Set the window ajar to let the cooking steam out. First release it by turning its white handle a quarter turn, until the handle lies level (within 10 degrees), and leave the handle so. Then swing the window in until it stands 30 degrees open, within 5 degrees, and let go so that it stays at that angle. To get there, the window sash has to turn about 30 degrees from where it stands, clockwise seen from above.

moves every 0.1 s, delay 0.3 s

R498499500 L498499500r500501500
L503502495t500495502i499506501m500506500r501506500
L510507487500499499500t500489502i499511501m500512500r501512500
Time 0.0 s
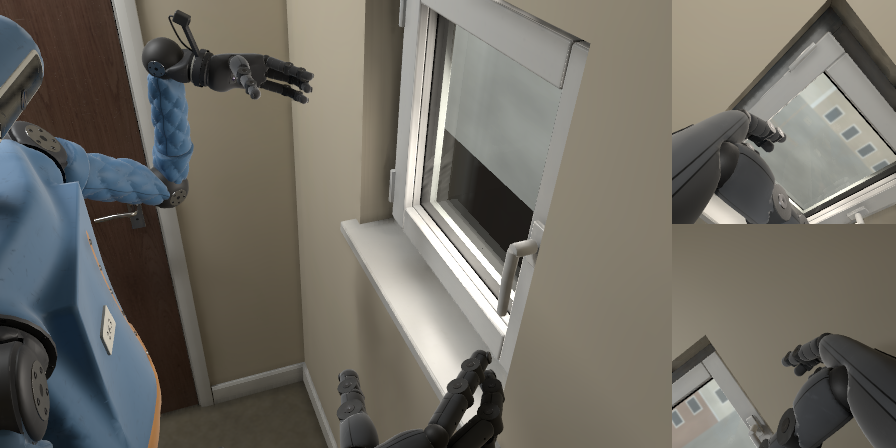C536 R517601335523510597593470481096t517487622i529606624m506607625r482607621e438667284 L478601493570517430432487428096t517513622i529394624m506393625r482393621e410666518

L516511480500498498500i499511501m500512500r501512500
L519514474500497498500t500489500i499512500m500512500r501512500
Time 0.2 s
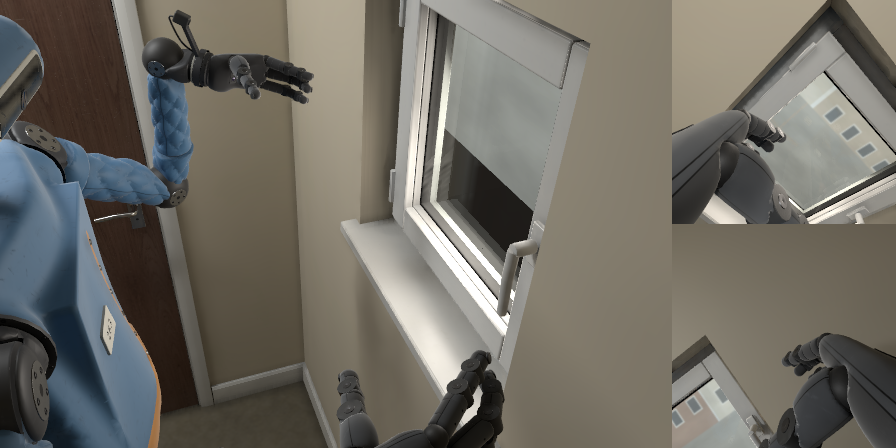C536 R517601335523510597593470481096t517487622i529606624m506607625r482607621e438667284 L479601492570517431432487428096t517512622i529396624m506394625r482395621e411666517

L523518470500497498500t500490500i499512500m500512500r501512500
R498498500 L526521467500496497500t500490500i499511500m500512500r501512500
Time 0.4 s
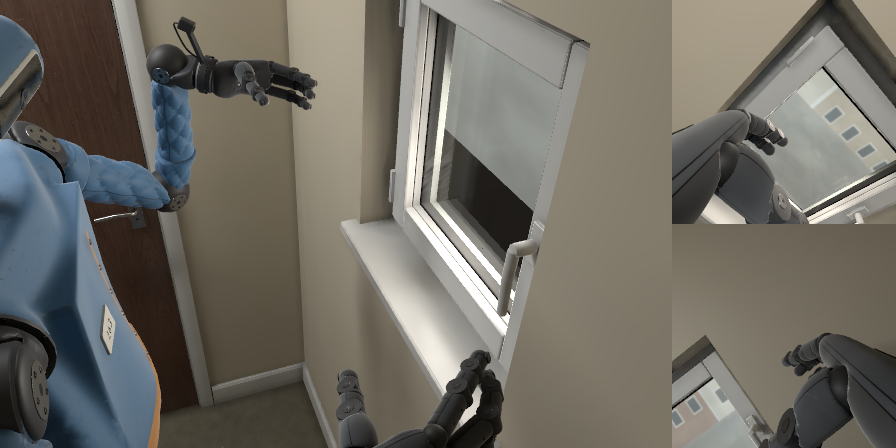C536 R517601335523510597593470481096t517487622i529606624m506607625r482607621e438667284 L481603489571517431432488427086t517505624i528403625m506402625r483402621e411667516

L528523466500496497500t500489500i499511500m500512500r501512500
L529523466500496497500t500489500i500505500m500505500r500505500
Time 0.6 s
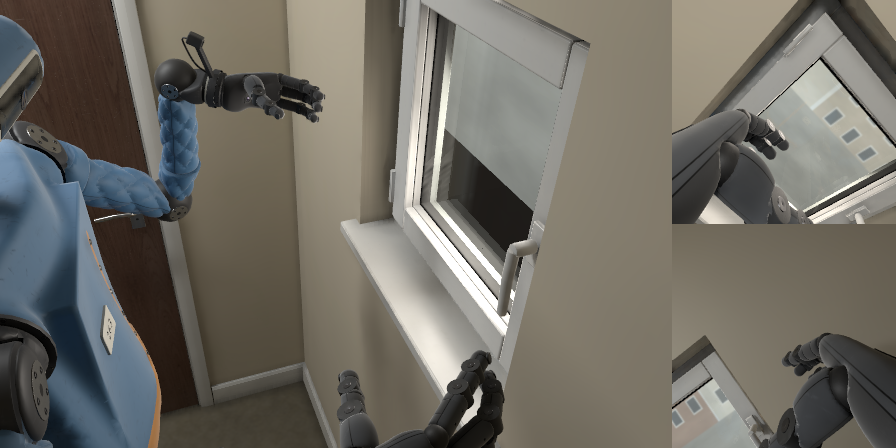C536 R517601335523510597593470481096t517487622i529606624m506607625r482607621e438667284 L486607483572516433434489426074t517499624i528410625m506408625r483409621e413670512

L529522466500495497500t500491500i500505500m500505500r500505500e505515470
L530522466500495497500t500499500m500502500e504508480
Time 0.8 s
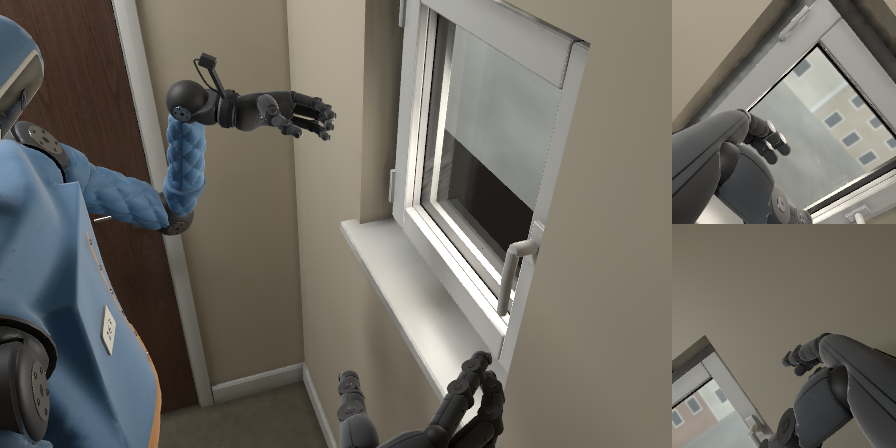C536 R517601335523510597593470481096t517487622i529606624m506607625r482607621e438667284 L493612475575514435436491424060t517493624i527417625m506416625r484417621e414675506

L530521467500495496500t500490498i499510499m500506499e505502488
L530520468500495496500t500501500i500501500m500501500e509497494
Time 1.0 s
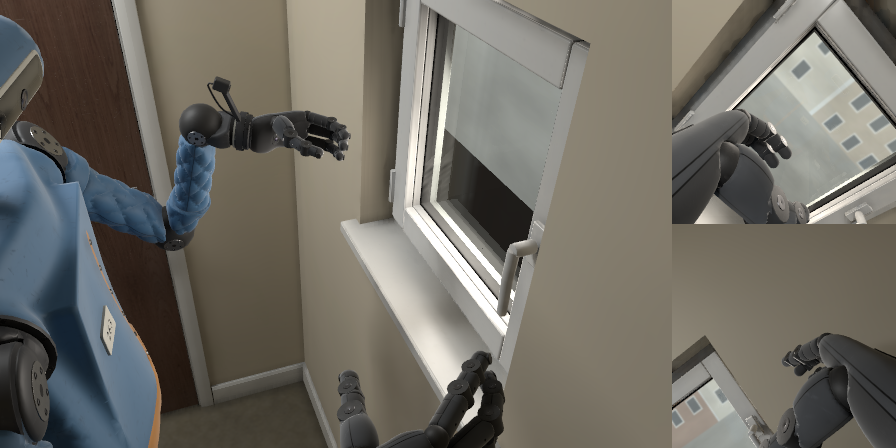C536 R517601335523510597593470481096t517487622i529606624m506607625r482607621e438667284 L502619465578512438439492421048t517485624i526421625m506420625r485421621e416680495

L530519468500496497500t500488498i500506499m500504499r500501500e514491497
L530518469500496497500t500502500i500497500m500499500e518487496
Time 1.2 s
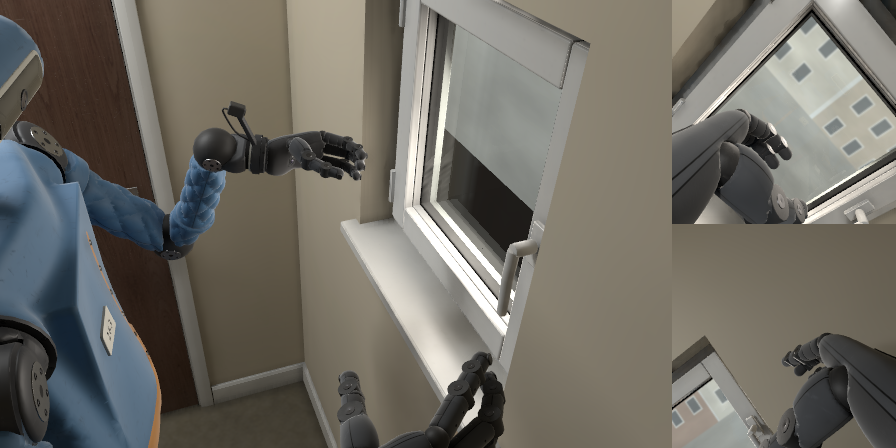C536 R517601335523510597593470481096t517487622i529606624m506607625r482607621e438667284 L509623458580510441442494419043t517484624i526424625m506423624r485423621e417681492

L531518469500495497500t500502500e519490486
L532518468500495497500m500499501e518496471
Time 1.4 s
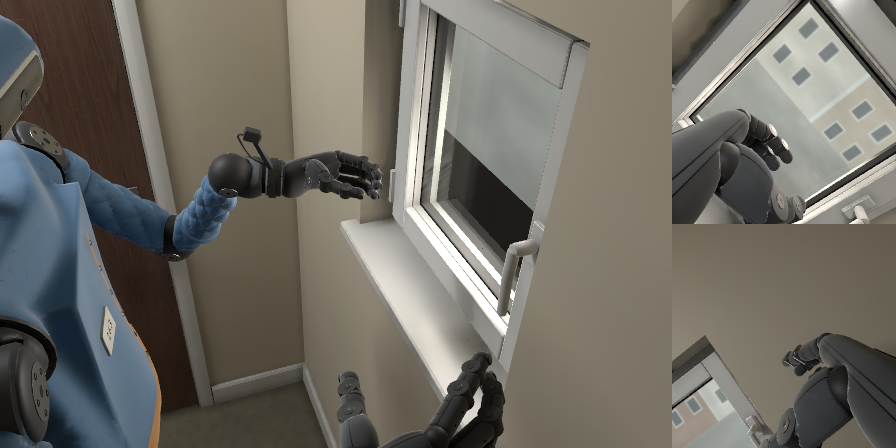C536 R517601335523510597593470481096t517487622i529606624m506607625r482607621e438667284 L517628450582508444444496417039t517481623i526426625m506424624r485423621e420679491

L533517467500496497500e517499462
L533517467500496497500e517495463
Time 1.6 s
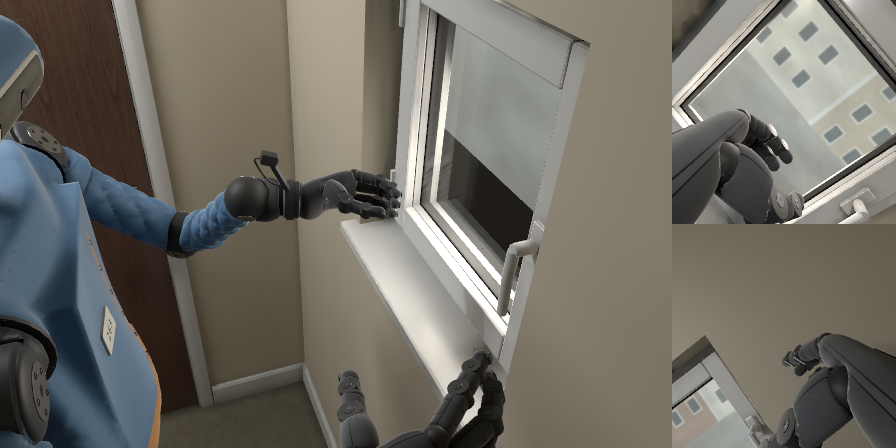C536 R517601335523510597593470481096t517487622i529606624m506607625r482607621e438667284 L524632443585506447447497415038t517480623i526426624m506424624r485424621e424677489

L533516469500496498500e522483474
L532514473500497498500e527473483
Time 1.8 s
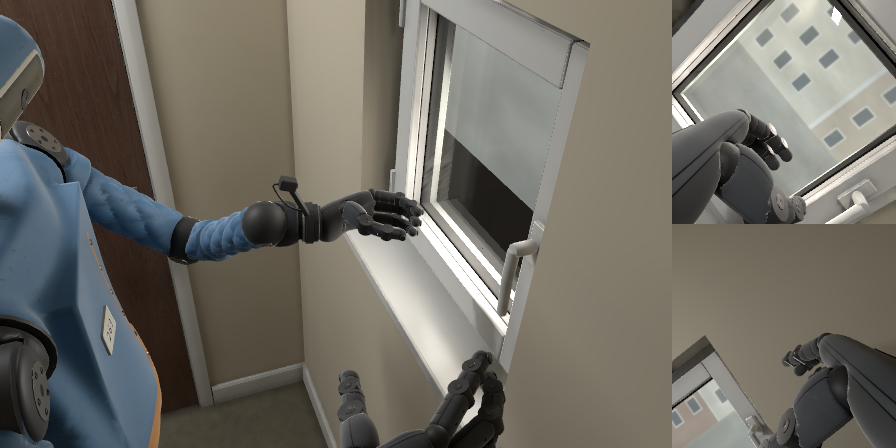C536 R517601335523510597593470481096t517487622i529606624m506607625r482607621e438667284 L532636435586504450450499414041t517482623i526425624m506424625r485424621e428676480

L531511477500497498500e527469485
L529509480e525468482
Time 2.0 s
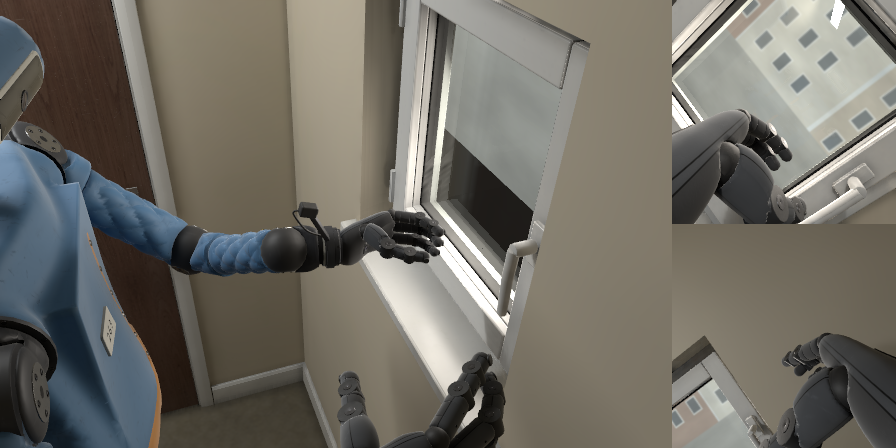C536 R517601335523510597593470481096t517487622i529606624m506607625r482607621e438667284 L540640428588503452452500412041t517482623i526425624m506424625r485424621e432673474

L526506482e522468481
L524504485e520468480
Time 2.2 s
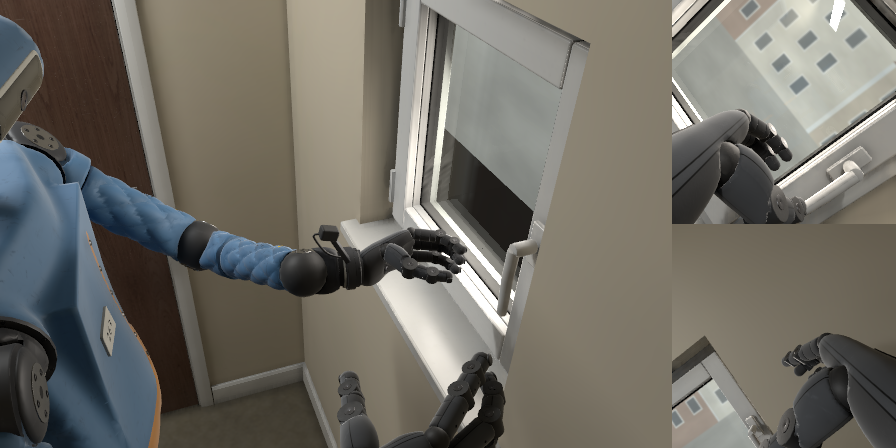C536 R517601335523510597593470481096t517487622i529606624m506607625r482607621e438667284 L547643422589501454454501411041t517482623i526425624m506424625r485424621e438667471

L522502488e513476475
L519500491499499500500e506487468
